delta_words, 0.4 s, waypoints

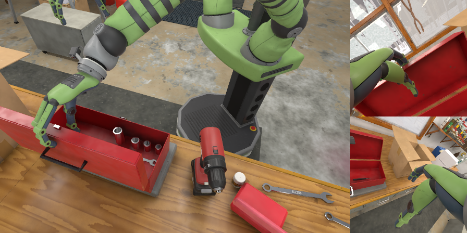R -277 317 687, 0 100 0, -90 0 -44, 118, tips 15 -28 141, 23 110 144, 6 110 144. L -246 417 290, -21 88 -42, 39 47 79, 61, tips 15 -3 146, 23 -80 144, 6 -78 144. Camera 699, 3 76 65, 100 -5 0

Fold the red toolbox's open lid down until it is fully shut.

R right 0 tipaway 0 L right 20 away 60 tipnear 11 tipleft 6 close 1t500500500i500503500m500500500
